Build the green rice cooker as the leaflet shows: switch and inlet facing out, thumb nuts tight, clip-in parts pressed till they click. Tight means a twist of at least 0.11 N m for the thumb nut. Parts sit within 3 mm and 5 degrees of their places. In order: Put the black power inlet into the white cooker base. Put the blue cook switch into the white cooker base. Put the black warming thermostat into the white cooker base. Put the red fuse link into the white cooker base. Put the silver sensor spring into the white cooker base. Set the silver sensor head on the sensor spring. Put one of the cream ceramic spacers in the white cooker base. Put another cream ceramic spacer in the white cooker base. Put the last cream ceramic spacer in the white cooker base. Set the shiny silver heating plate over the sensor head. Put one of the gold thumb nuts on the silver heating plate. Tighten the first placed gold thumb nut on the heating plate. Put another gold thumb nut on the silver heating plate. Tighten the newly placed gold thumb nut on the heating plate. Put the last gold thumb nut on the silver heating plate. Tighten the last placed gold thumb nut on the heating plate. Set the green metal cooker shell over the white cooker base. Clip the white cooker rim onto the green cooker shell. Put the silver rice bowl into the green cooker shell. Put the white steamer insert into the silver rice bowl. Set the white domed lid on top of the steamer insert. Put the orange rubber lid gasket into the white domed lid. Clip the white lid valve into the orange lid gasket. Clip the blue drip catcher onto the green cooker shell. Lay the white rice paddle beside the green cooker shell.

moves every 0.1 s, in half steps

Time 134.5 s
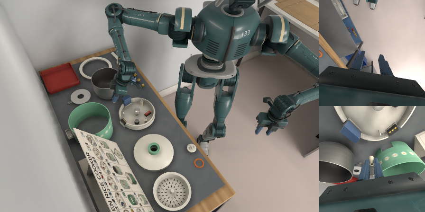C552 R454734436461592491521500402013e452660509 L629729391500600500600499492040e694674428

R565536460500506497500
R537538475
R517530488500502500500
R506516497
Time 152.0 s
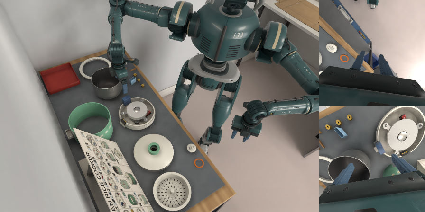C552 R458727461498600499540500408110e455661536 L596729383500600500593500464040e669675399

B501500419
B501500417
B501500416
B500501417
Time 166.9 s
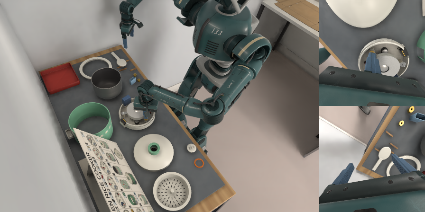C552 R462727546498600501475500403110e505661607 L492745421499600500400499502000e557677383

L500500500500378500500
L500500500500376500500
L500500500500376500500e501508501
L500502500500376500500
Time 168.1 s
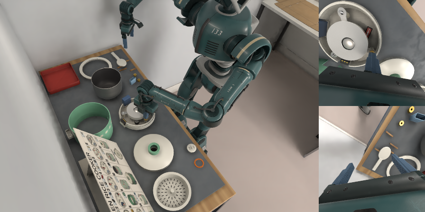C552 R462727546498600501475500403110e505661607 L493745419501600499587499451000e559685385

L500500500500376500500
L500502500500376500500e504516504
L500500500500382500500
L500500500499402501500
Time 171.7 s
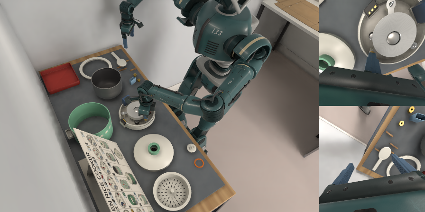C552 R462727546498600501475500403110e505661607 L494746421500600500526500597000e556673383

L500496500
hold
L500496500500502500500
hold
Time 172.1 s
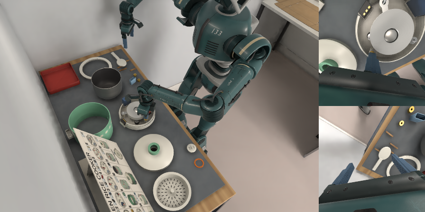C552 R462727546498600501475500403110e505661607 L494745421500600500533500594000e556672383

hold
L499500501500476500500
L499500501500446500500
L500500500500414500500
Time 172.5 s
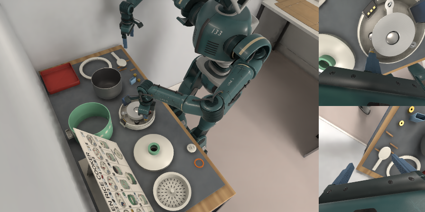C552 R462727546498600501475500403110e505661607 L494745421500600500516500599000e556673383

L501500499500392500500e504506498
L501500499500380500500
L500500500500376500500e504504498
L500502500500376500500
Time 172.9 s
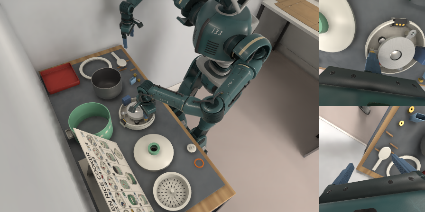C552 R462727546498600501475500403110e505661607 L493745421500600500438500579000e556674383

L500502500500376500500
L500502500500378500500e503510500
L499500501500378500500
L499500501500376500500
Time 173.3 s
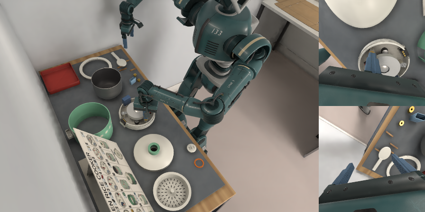C552 R462727546498600501475500403110e505661607 L492745421499600500400499503000e557676383

L500500500500376500500e503506500
L500500500500376500500
L500498500500378500500
L501500501500376500500
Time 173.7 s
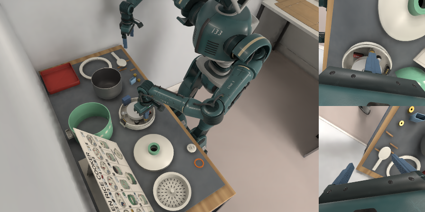C552 R462727546498600501475500403110e505661607 L492745420499600500435499424000e557678383

L500500500500376500500e501508501
L500502500500376500500
L500500500500378500500
L500500500500378500500
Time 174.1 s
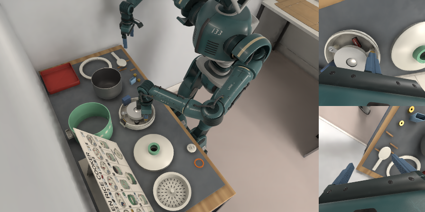C552 R462727546498600501475500403110e505661607 L492745420500600499518499402000e558681384

L500500500500376500500e501510501
L500500500500376500500
L500500500500376500500
L500500500500376500500
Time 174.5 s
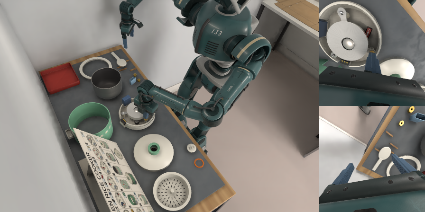C552 R462727546498600501475500403110e505661607 L493745419501600499588499452000e558684384

L500502500500378500500e503510503
L501502501500378500500
L500500500500380500500
L500500500500400500500
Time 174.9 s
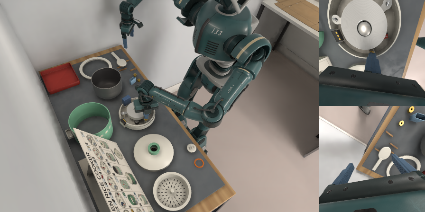C552 R462727546498600501475500403110e505661607 L494745420501600500593499536000e559687385

L500502500500428500500
L500508500499460501500
L500514500499490501500
L500510500500524500500
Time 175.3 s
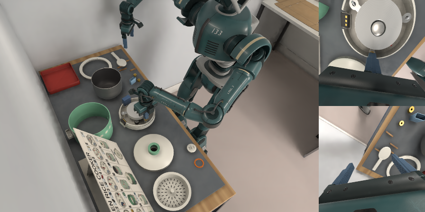C552 R462727546498600501475500403110e505661607 L494746420500600500576500565000e560689386

L500510500501552499500e497492497
L500510500501584499500e497484494
L500510500500610500500e497484494
L500512500500624500500e497486497
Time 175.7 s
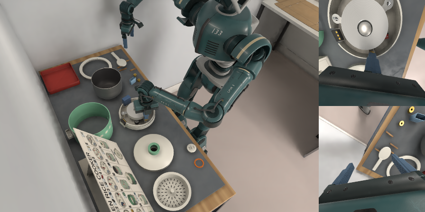C552 R462727546498600501475500403110e505661607 L494746419500600500599500517000e559686385

L500512500500626500500e497488497
L500512500500626500500e497488497
L500512500500626500500e497488497
L500512500500626500500e496488499
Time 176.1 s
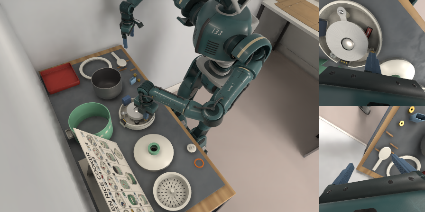C552 R462727546498600501475500403110e505661607 L493746419500600500575500434000e558683384

L500512500500626500500e496490499
L501512501500626500500e496490499
L501512501499626499500
L500512500500626500500
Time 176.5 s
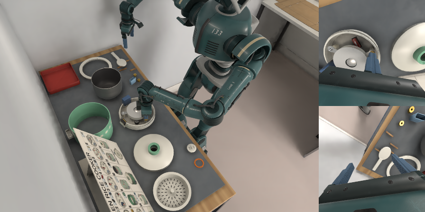C552 R462727546498600501475500403110e505661607 L492746420500600499497499400000e557680384

L500512500500626500500
L500512500500626500500
L500512500499628499500e493486502
L500512500500626500500
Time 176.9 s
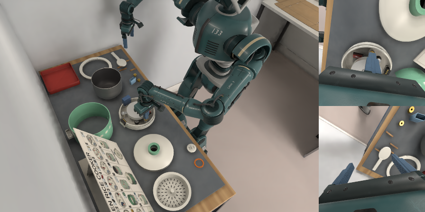C552 R462727546498600501475500403110e505661607 L492746421499600500421499439000e557678383

L500512500500626500500
L500512500500626500500
L500512500500626500500
L500512500500626500500e497490500
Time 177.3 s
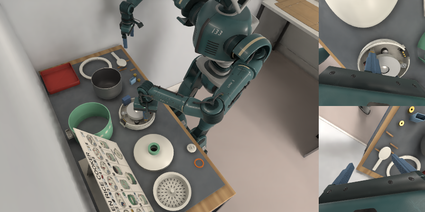C552 R462727546498600501475500403110e505661607 L492746421499600500403499523000e556676383

L500512500500626500500e497490500
L500512500500626500500e496492502
L500512500500626500500e496494502
L500512500500626500500
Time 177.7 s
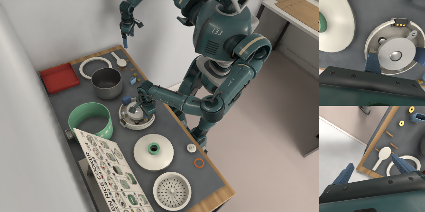C552 R462727546498600501475500403110e505661607 L493746421500600500456500590000e556673383

L500512500500622500500
L500512500500602500500
L500510500500576500500
L500504500500542500500
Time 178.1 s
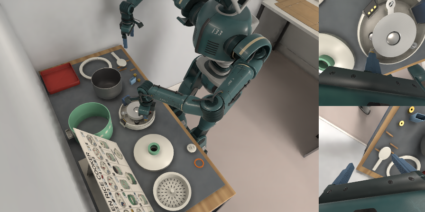C552 R462727546498600501475500403110e505661607 L494746421500600500526500597000e555673383

L500498500500518500500
L500496500
hold
hold
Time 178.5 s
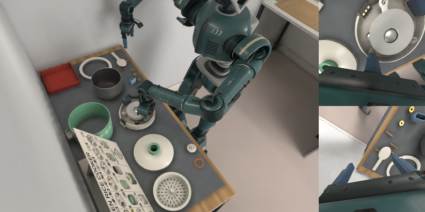C552 R462727546498600501475500403110e505661607 L494745421500600500533500594000e556672383

hold
R504508484500480500460 L500500500500474500500
R509516470500460500460 L500500500500446500500e500498500
R513524457500442500460 L500502500500414500500
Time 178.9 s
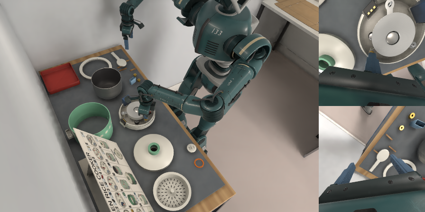C552 R463728543498600500489500401098e503661606 L494745421500600500515500599000e556672383

R513526451500434500460 L500502500500392500500
R515526446500430500460 L500500500500380500500e499506501
R517526447500428500460 L499500499500378500500
R517526447500428500462 L499500499500376500500
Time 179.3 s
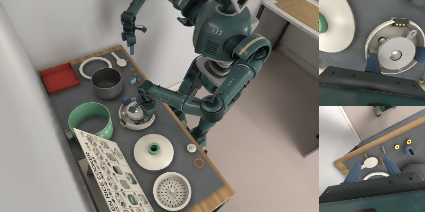C552 R466734533499600500537500407062e496664600 L493745421500600500439500579000e556674383

R514528447499428501500 L500502500500376500500e503506500
R515528446499428501500 L500500500500376500500
R514526447500428500500 L501500501500378500500
R514526447500428500500 L501500501500378500500
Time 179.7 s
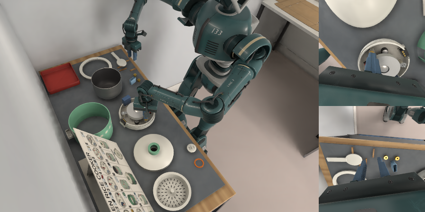C552 R469739522498600499579500438033e488667593 L492745421500600500400500502000e556676383

R515528446500428500500e465514456 L500500500500376500500e499506501
R515530449500430500500 L500500500500376500500
R513532451500436500500 L500500500500376500500
R511542461500450500500 L500502500500376500500
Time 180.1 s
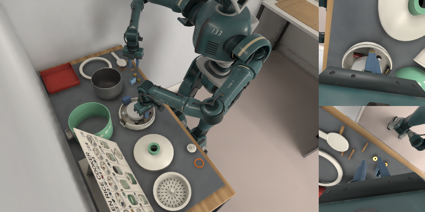C552 R472745511499600498599500484033e481671583 L492745421500600500435499424000e557678383

R509546473500464500500 L500502500500376500500e501508501
R504532487500480500500 L500500500500378500500
R501512496 L500500500500378500500
L500500500500376500500
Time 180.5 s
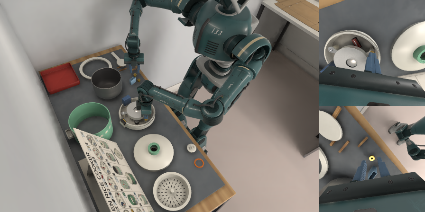C552 R473752507500600499600500501033e479674578 L492746420500600499517499402000e557680384

L500500500500376500500e501510501
L501500501500376500500
L500500500500378500500
L500500500500378500500
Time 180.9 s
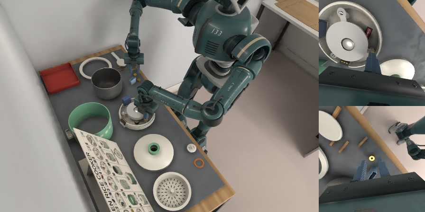C552 R473752507500600498600500501033e479674579 L493745419501600500587499451000e558683384

L500500500500376500500e503512503
L500500500500376500500
L500500500499380501500
L500502500500402500500
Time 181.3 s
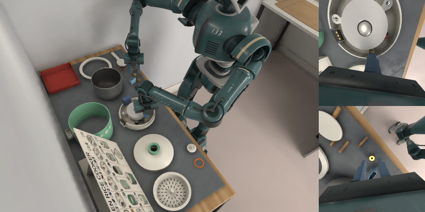C552 R473752507500600498600500501033e479674579 L494746420501600500593499536000e559686385

L500502500500428500500
L500508500500460500500e501504501
L500514500500490500500
L500512500500524500500
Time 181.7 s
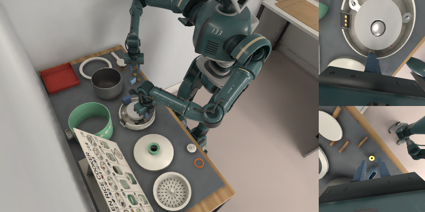C552 R473752507500600498600500501033e479674578 L494746420500600500576499565000e559687385

L500512500500552500500
L500512500500584500500
L500512500500610500500e496486496
L500512500500624500500e496482496
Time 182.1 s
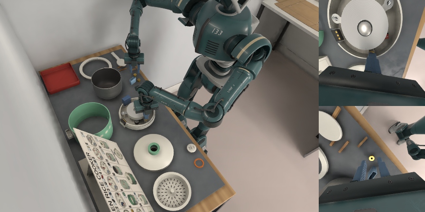C552 R473752507500600498600500501033e479674578 L494746419500600500599500517000e559685385

L500512500500626500500e497488497
L500512500500626500500e496490499
L500512500500626500500e496488499
L500512500500626500500e496488499
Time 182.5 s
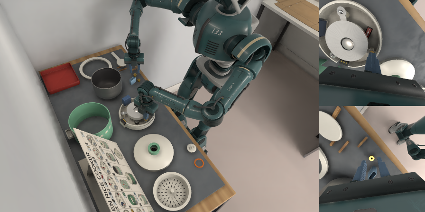C552 R473752507500600498600500501033e479674579 L493746419500600500576500435000e558682384

L500512500500628500500e494490500
L501512501499628499500e493492502
L501512501499626499500e497492500
L501512501501626499500e497492500
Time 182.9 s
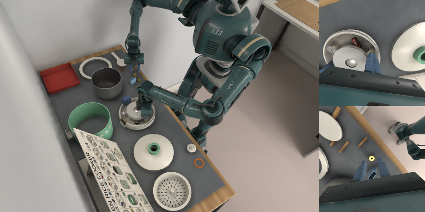C552 R473752507500600498600500501033e479674579 L492746420500600499497499400000e557679384

L501512501501626499500e497492500
L501512501500626500500e497494500
L501512501500626500500e497494500
L501512501500626500500e496494502
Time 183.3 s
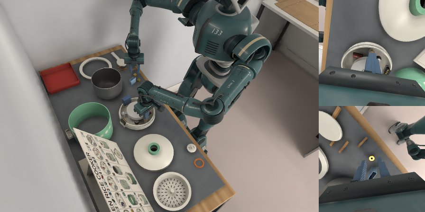C552 R473752507500600498600500501033e479674579 L492746421499600500421499439000e557677383

L501512501500626500500e496494502
L501512501500626500500e496494502
L501512501499626499500e494496503
L500512500499626499500e494494503
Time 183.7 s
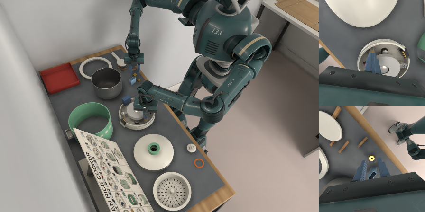C552 R473752507500600498600500501033e479674579 L492746422499600500403499523000e556675383

L501512499501626499500
L504512498501626499500
L504512498500628500500
L501512499500628500500e496492502
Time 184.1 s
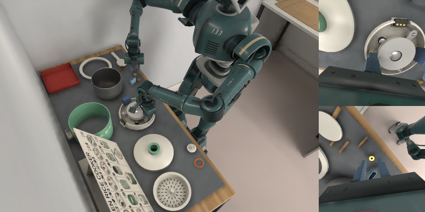C552 R473752507500600498600500501033e479674579 L493746422500600501456499590000e556674383

L500512497500622500500
L500512497500602500500
L501512496500574500500
L500506497500542500500
